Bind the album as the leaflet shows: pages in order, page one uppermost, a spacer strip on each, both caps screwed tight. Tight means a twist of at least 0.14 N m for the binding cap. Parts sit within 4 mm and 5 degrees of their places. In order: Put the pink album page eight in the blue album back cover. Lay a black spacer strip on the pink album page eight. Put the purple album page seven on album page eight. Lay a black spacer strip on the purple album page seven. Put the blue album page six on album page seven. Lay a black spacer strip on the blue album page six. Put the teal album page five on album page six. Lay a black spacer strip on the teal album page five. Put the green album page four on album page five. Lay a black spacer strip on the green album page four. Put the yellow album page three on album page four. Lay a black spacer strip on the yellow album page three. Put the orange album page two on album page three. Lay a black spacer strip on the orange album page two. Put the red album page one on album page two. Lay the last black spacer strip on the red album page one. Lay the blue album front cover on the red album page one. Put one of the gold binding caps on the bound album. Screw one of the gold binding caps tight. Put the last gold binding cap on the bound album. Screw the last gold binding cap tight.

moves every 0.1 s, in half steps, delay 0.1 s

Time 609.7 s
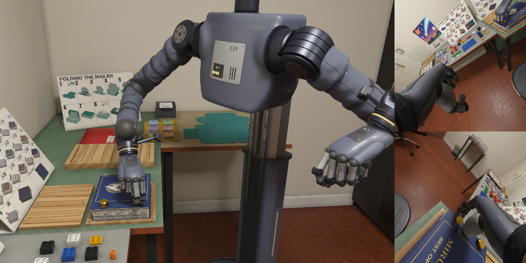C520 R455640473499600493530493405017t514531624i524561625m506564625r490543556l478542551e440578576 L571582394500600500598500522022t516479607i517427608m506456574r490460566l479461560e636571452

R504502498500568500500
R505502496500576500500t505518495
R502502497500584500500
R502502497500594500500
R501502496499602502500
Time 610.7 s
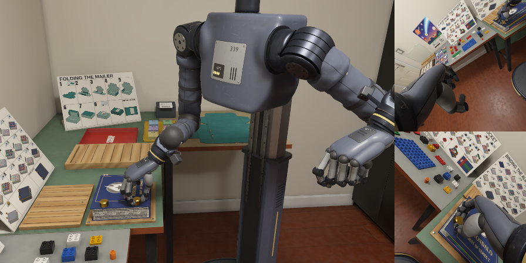C520 R456640472492600500407493465017t515531624i524562625m506564625r490543556l478542551e493606561 L572582393500600500598500522022t516479607i517427608m506456574r490460566l479461560e636571452

hold
R501502498500498500500t502513496i499494498m500491496e486500502
R501502498501494498500t500504499i499498499m500497499e477498508
R501502498500492500500t500499500i500501500m500501500e481496508
R501502498500486500500t500498500i500502500m500502500
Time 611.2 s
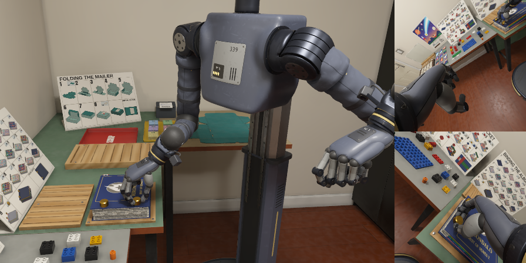C520 R456640472492600501407493465017t516531624i524563625m506564625r490543556l478542551e490606560 L572582394500600500598500522022t516479607i517427608m506456574r490460566l479461560e636571452

R500500500499460494500t500497500i500503500m500503500
R496498502502434491500t500496500i500504500m500503500
R494496505503420490500t500493500i500507500m500506500r500498504l500499504
R494496505502414491500m500505500r500499504l500499503e379448552
R496496502502412494500i500504500r500498507l501498506e376438539
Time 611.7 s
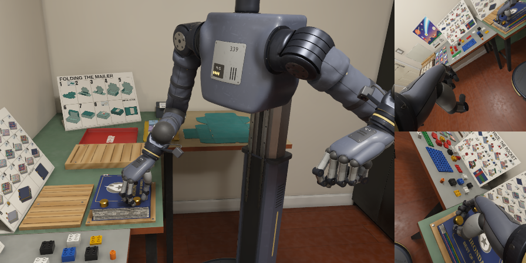C520 R455640472497600500431498428028t516525624i524568625m506569625r490542557l478541552e475601571 L572582394500600500598500522022t516479607i517427608m506456574r490460566l479461560e636571452

R500498500501412498500l500500503
R500498500498416499500r500500503l500500503
R497498500500422497500r500500502l500500502
R496500502500428497500t499500500r500500502
R497500500498434499500
